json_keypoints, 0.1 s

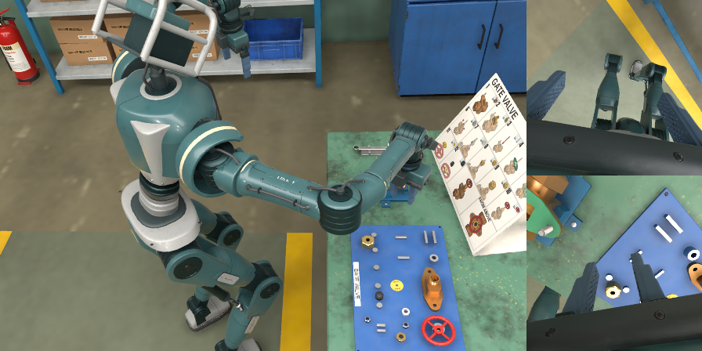R 464 -413 118, 0 0 -100, 31 -95 0, 40. L 314 161 287, 0 0 -100, 0 -100 0, 110. Base. Camera -250 -1054 1196, 31 62 -72, 84 -53 -9
{"right": {"points": [463.8, -413.6, 237.6, 454.9, -384.7, 117.7, 473.4, -441.7, 117.5]}, "left": {"points": [313.5, 160.6, 406.6, 313.7, 95.6, 286.6, 313.5, 225.6, 286.7]}, "base": [0.0, 0.0, 0.000]}

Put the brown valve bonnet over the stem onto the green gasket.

{"right": {"points": [451.2, -448.0, 235.6, 446.5, -418.7, 115.6, 455.8, -477.8, 115.7]}, "left": {"points": [313.5, 160.6, 406.6, 313.7, 95.7, 286.6, 313.5, 225.7, 286.7]}, "base": [-0.2, -0.1, 0.000]}
